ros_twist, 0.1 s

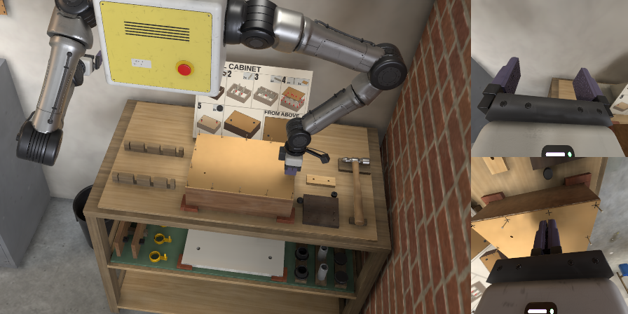R 44 -388 168, 0 0 -100, -100 0 0, 2. L 249 343 392, 97 5 -22, 3 -100 -8, 94. Base. Camera -1106 -267 1416, 69 4 -73, 11 -99 5

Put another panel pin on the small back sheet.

right_twist: {linear: {x: 0.002, y: 0.004, z: -0.007}, angular: {x: 0.00, y: 0.00, z: 0.00}}
right_gripper: {position: 0.000}
left_twist: {linear: {x: 0.000, y: 0.000, z: 0.000}, angular: {x: 0.00, y: 0.00, z: 0.00}}
left_gripper: {position: 0.094}
cmd_vel: {linear: {x: 0.000, y: 0.000}, angular: {z: 0.00}}
